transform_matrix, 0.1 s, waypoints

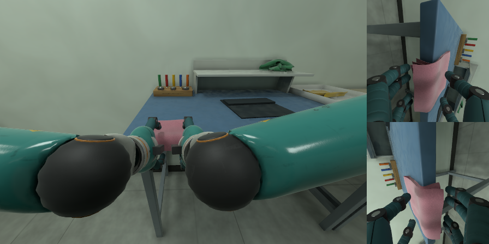R 487 -7 842, 85 13 -51, -51 -2 -86, 69, tips 0 -43 145, 12 43 147, -12 43 147. L 484 74 843, 86 -7 -50, 51 1 86, 69, tips 0 43 145, 12 -43 147, -12 -43 147. Base. Head 0 28. Camera 199 0 1063, 88 0 -48, 0 -100 0
right matrix: 0.123 -0.507 0.853 0.487 -0.991 -0.021 0.131 -0.007 -0.048 -0.862 -0.505 0.842; gripper: 0.069; thumb: 0.000 -0.043 0.145; index: 0.012 0.043 0.147; middle: -0.012 0.043 0.147
left matrix: 0.057 0.506 0.861 0.484 0.997 0.013 -0.074 0.074 -0.048 0.862 -0.504 0.843; gripper: 0.069; thumb: 0.000 0.043 0.145; index: 0.012 -0.043 0.147; middle: -0.012 -0.043 0.147
base: 0.000 0.000 0.000
head: 0.000 0.497

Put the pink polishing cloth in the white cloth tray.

right matrix: 0.125 -0.484 0.866 0.503 -0.991 -0.014 0.135 -0.006 -0.053 -0.875 -0.481 0.848; thumb: 0.000 -0.044 0.145; index: 0.012 0.043 0.146; middle: -0.012 0.043 0.146
left matrix: 0.059 0.483 0.873 0.501 0.997 0.013 -0.074 0.075 -0.047 0.875 -0.481 0.848; gripper: 0.070
head: 0.000 0.488
